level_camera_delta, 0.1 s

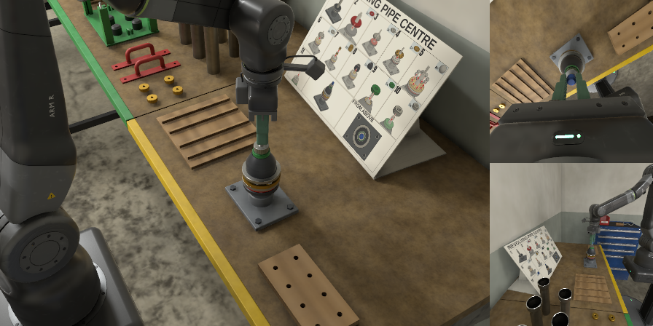R 20 626 729, 0 100 0, -2 0 -100, 17. Base. Camera 809, -1 69 72, 100 2 0

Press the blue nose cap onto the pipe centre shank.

R499501500500500500492 B500500500
